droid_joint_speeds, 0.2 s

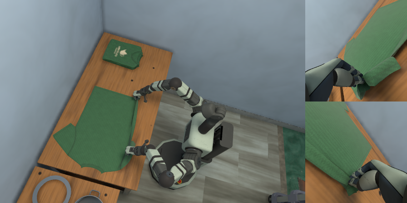R joints 129 4 -10 98 -9 1 -6, 572 -268 55, -9 -1 -100, 100 0 -9, 0, tips 13 32 105, 18 42 105, 3 40 105, -10 38 102. L joints 137 43 41 124 51 15 -18, 491 219 133, 0 1 -100, -100 0 0, 0, tips 13 -33 106, 18 -43 106, 4 -42 106, -10 -38 103. Torso joints 683. Base. Camera 472 637 1693, -2 -49 -87, -96 -24 16

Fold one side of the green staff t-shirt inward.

[-0.05, -0.01, 0.00, -0.20, 0.02, -0.34, 0.04, 1.00, 0.000, 0.000, 0.000, 0.000, 0.000, 0.000, 0.000, 0.000, 0.000, 0.000, 0.000, 0.000, -0.04, -0.08, 0.02, -0.19, 0.02, -0.28, -0.05, 1.00, 0.000, 0.000, 0.000, 0.000, 0.000, 0.000, 0.000, 0.000, 0.000, 0.000, 0.000, 0.000, 0.000, 0.000, 0.000, 0.00]
